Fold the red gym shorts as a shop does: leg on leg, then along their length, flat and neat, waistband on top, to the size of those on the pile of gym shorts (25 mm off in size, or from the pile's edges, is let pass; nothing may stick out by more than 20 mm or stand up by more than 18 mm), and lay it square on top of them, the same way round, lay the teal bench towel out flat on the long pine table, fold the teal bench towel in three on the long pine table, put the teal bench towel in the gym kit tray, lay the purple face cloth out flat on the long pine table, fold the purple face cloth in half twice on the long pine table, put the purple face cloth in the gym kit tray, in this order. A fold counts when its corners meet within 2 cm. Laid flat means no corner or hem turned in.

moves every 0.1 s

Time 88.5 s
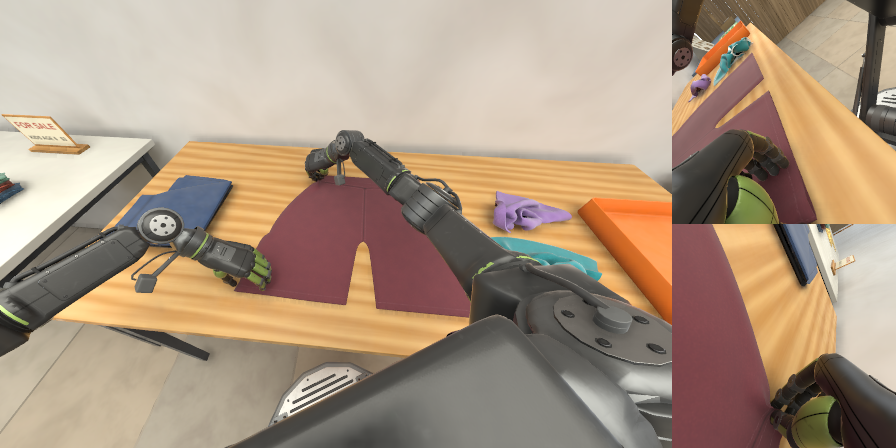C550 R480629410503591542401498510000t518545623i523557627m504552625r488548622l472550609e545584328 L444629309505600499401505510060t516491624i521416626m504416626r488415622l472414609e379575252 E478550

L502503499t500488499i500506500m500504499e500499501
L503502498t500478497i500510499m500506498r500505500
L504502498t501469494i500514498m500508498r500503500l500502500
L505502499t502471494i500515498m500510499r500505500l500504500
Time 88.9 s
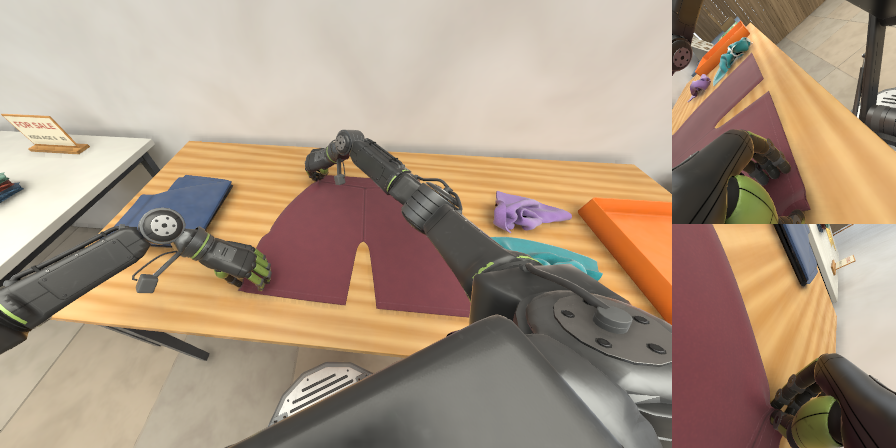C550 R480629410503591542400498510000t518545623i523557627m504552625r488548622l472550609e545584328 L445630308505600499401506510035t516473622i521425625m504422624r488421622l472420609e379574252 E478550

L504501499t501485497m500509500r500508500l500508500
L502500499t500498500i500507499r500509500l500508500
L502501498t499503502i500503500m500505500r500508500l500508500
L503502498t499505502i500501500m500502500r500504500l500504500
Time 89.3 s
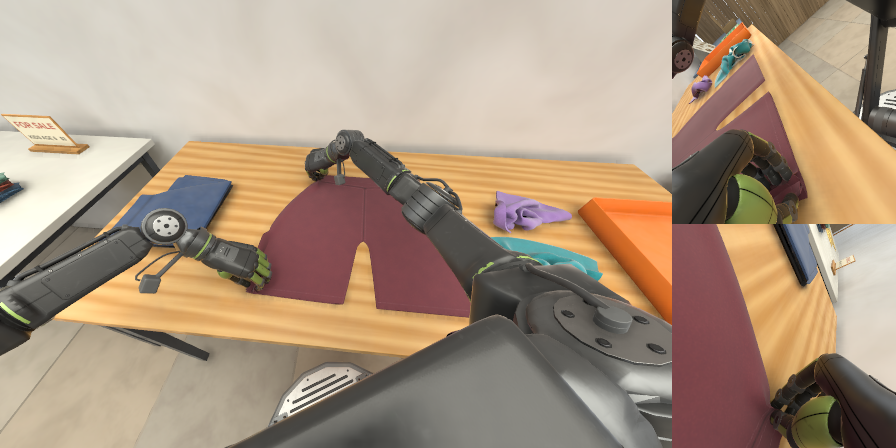C550 R480629410503591542400498510000t518545623i523557627m504552625r488548622l472550609e545584328 L447629308506600499401506510017t516463621i521434624m504430624r488431622l472429609e379575252 E478550

L503502498t499508503i500498501m500500501r499500500l501500500
L503502499t499511503i500496501m500498501r500497500l501497500
L503501499t499508502i500498501m500500501r500499500l500499500
L503501499t500502501m500499501r500504500l500504500
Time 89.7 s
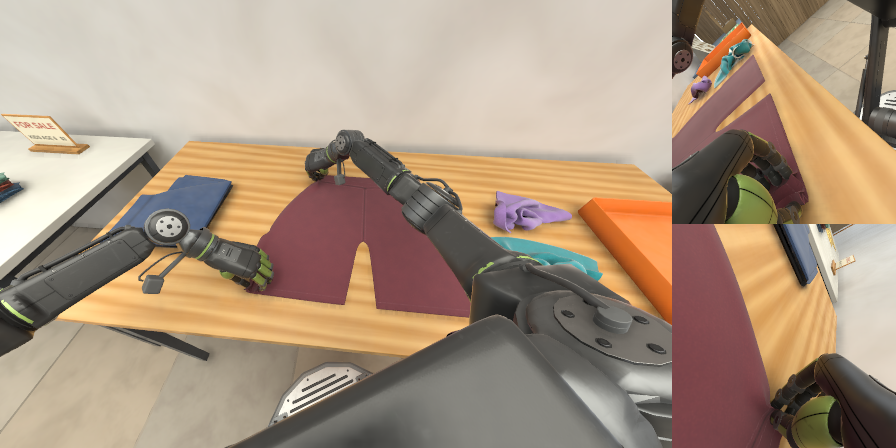C550 R480629410503591542400498510000t518545623i523557627m504552625r488548622l472550609e545584328 L448629308506600499401506510026t515472623i521431625m504430625r487430622l473428609e379575253 E478550

L503501499t500495499i500502500m500501500
L503502499t501487497i500506499m500503499
L504502498t502478493i500510497m500506498
L504501498t503473490i499514496m500507498l500501500
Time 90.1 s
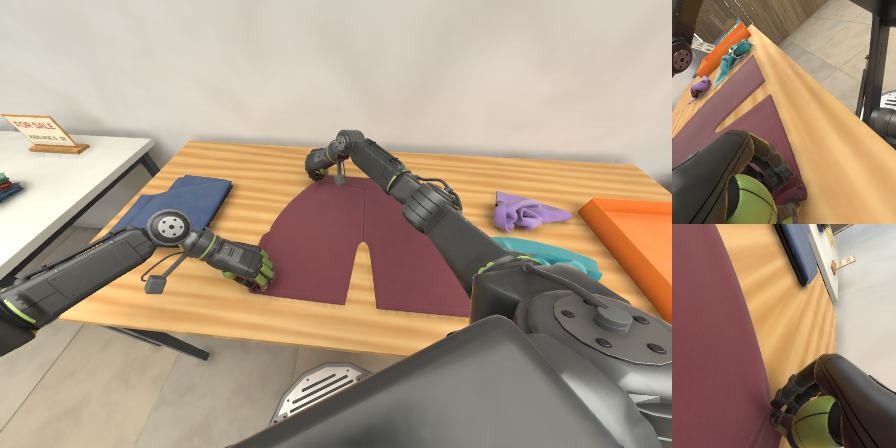C550 R480629410503591542400498510000t518545623i523557627m504552625r488548622l472550609e545584328 L449630308506600499401506510014t516464622i521436624m504433624r487435622l473433609e380575253 E478550

L504501499t503477490i499513496m500507498r500502500l500502500
L503500499t502482492m500506499l500503500
L503501499t502483492i500513496m500507498r500503500
L503501498t502484493i500513496m500507498r500503500l500503500
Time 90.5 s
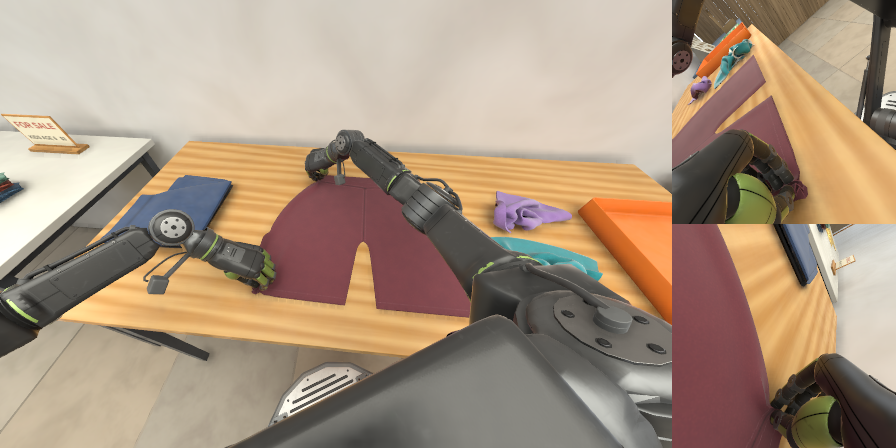C550 R480629410503591542400498510000t518545623i523557627m504552625r488548622l472550609e545584328 L450630308506600499401506510002t516454619i520438624m504436624r487437622l472435609e380575254 E478550

L504501498i500514496m500507498r500503500
Lt502483492m501507498r500503500l500503500
L503502499t503482491i500515495m501507498
L503502499t503481491m501508498r500502500l500502500
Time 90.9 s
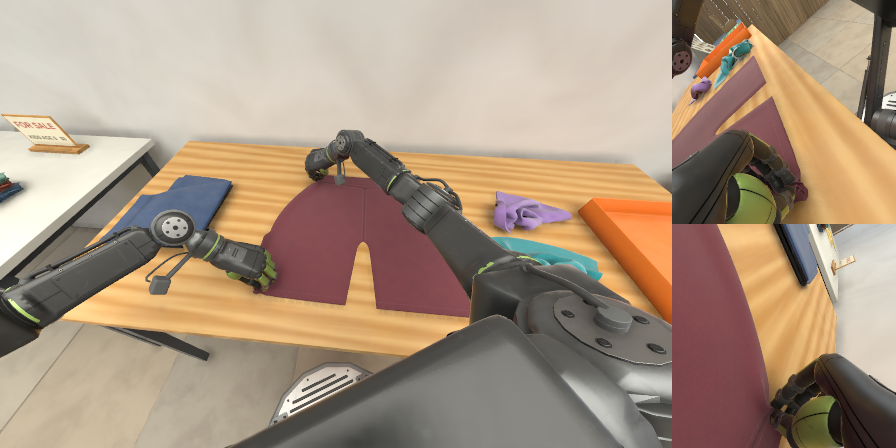C550 R480629410503591542400498510000t518545623i523557627m504552625r488548622l472550609e545584328 L451629308506600499401506510001t516455620i521439624m504438624r487440622l472439609e380575254 E478550

Lr500502500l500502500
Lt502480490i499515494m500508497
Lt502479490i498516495m500508497r500502500l500502500
Li498516494
Lt502479489m500509497
Lt503478488i499517493r501502500l500502500
Lm500509496
Li500518493
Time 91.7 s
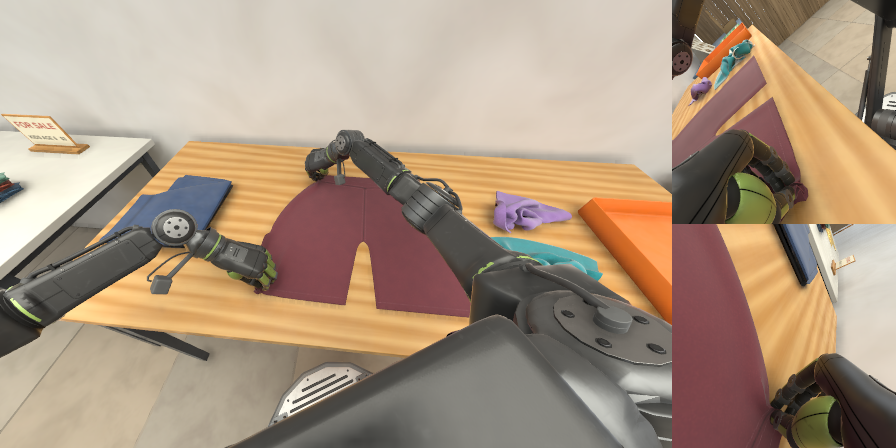C550 R480629410503591542400498510000t518545623i523557627m504552625r488548622l472550609e545584328 L451629308506600499401506510000t516454621i520440625m504440625r488444622l472443609e380575254 E478550

hold
Li499518493r500501500
Lm501509496
L500502498
R501500499 L500499499
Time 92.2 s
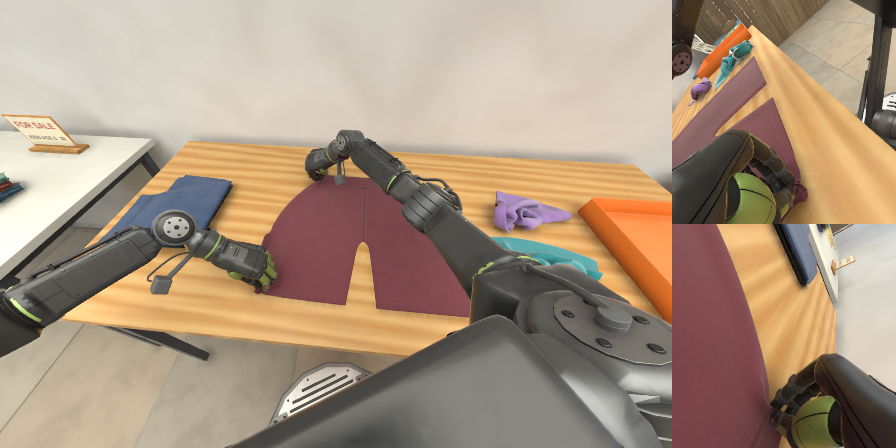C550 R480629410503591542400498510000t518545623i523557627m504552625r488548622l472550609e545584328 L452629308506600499401506510000t516454621i520440625m505441625r488444622l472443609e380575254 E478550

R501497499e502496502 L500494499500500501500
R501494499 L501489500t503479489r500501500
R501491498t501525486i497479491 L502485499501500501500
R501490498t500518492i497483494m501495498 L503483499500500502500
